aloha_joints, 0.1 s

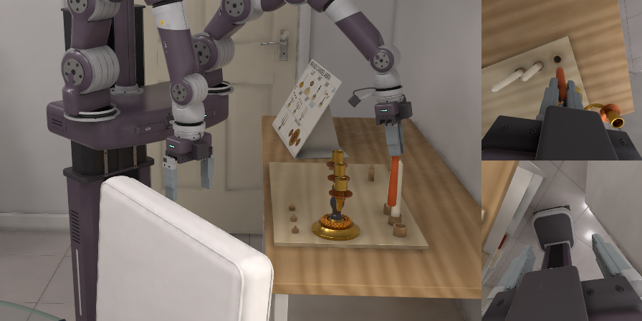R joints -14 7 42 114 0 17 14, 327 -122 196, 0 0 -100, 0 -100 0, 94. L joints 18 37 22 74 1 35 -6, 556 348 238, 21 5 -98, 23 -97 0, 15. Torso joints 811. Base. Camera 1423 -1092 751, -66 68 -32, 71 70 2
[0.316, 0.640, 0.379, 1.293, 0.026, 0.614, -0.104, 0.16, -0.243, 0.126, 0.730, 1.994, -0.001, 0.293, 0.244, 1.00, 0.811, 0.000, 0.000, 0.000]

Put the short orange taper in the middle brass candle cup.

[0.288, 0.477, 0.395, 1.421, 0.018, 0.636, -0.075, 0.00, -0.242, 0.127, 0.730, 1.993, -0.001, 0.292, 0.243, 1.00, 0.811, 0.000, 0.000, 0.000]
